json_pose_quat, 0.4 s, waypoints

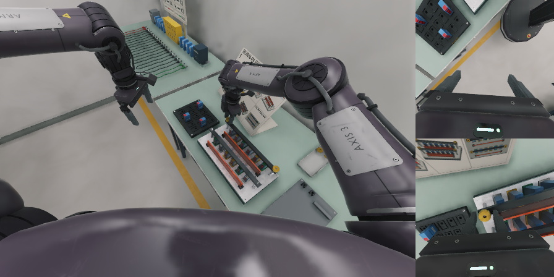R 626 -66 115, -1 0 -100, -91 -42 1, 37. L 508 285 272, 0 -1 -100, -99 16 0, 110. Base. Camera 128 7 694, 54 4 -84, 7 -100 0
{"right": {"position": [0.626, -0.066, 0.115], "rotation": [0.002, 0.843, -0.538, -0.003], "gripper": 0.037}, "left": {"position": [0.508, 0.285, 0.272], "rotation": [0.004, 0.648, -0.761, 0.001], "gripper": 0.110}, "base": [0.000, 0.000, 0.000]}

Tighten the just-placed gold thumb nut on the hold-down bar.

{"right": {"position": [0.626, -0.066, 0.114], "gripper": 0.034}}
